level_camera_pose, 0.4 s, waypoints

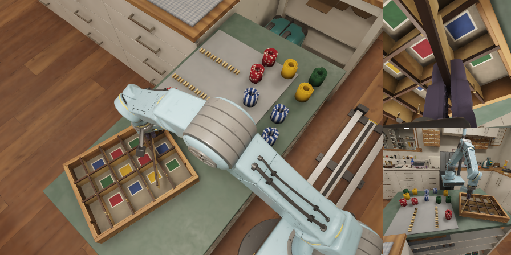R -188 789 371, 0 100 0, 98 0 19, 4. Base. Camera 910, -6 89 44, 100 7 0
R453697343500600500598500519004 B500500500

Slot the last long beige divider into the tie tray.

R451697334501600500581499558000
